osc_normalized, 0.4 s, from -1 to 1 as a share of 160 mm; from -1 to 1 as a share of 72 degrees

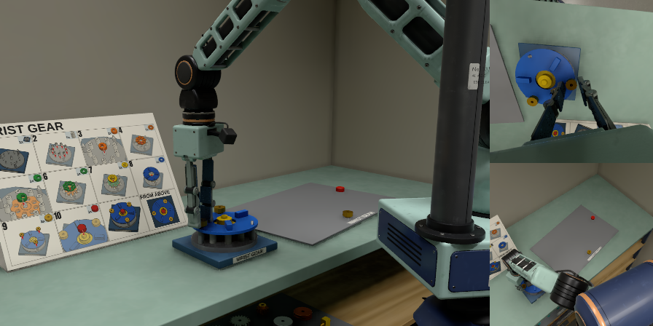R 275 462 91, 0 0 -100, -81 58 0, 32. Base. Camera -691 492 386, 97 -12 -19, -12 -99 0

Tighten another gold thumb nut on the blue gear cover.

[0.002, -0.004, 0.001, 0.001, 0.000, 0.041, 0.46, 0.000, 0.000, 0.000]
